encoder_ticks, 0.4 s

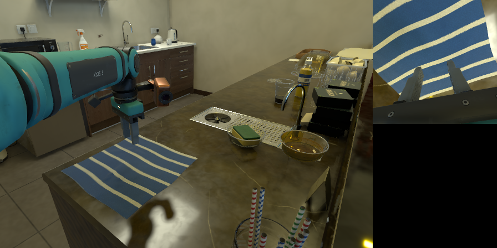R joints -32 10 85 0 85 43, 658 365 89, 1 0 -100, 19 98 0, 43. Camera 286 -139 424, 71 55 -44, 61 -79 0
1689,2159,3018,2044,3010,2532,43

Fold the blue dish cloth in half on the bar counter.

1586,2121,3072,2045,2995,2845,37
